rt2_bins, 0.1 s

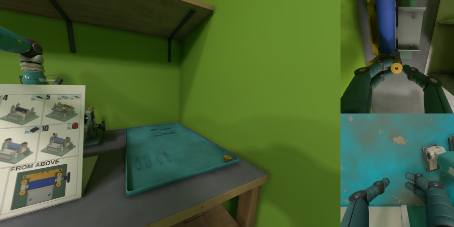R -83 -337 347, 0 0 -100, 34 94 0, 33, tips 0 -26 146, 12 24 147, -12 24 147. L 113 775 974, 0 0 -100, -39 -92 0, 18, tips 0 19 145, 12 -17 146, -12 -16 145. Base. Head 46 11. Camera 170 67 1047, 68 71 -19, 72 -70 0

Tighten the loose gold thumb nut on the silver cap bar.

0 128 128 128 128 128 128 188 128 128 128 128 128 128 128 128 128 128 128 128 128 128 128 199 128 130 128 128 125 128 128 126 128 128 128 128 128 128
